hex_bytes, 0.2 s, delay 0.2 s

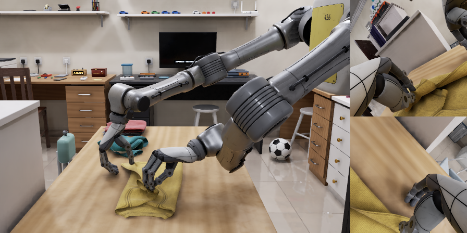R -174 429 1077, 42 90 8, -89 43 -18, 41, tips 14 22 134, 25 79 135, 6 80 135, -11 80 131. L -68 417 904, -49 85 -20, 78 53 33, 0, tips 18 -46 132, 25 -60 135, 7 -60 134, -11 -56 132. Base. Camera 1222, 0 24 97, 100 0 0

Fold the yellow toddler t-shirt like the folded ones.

7E277383580B8057FE982800800800800800800800800800800800800800800800800800800FFF800800800800800800800800800800800800800800800
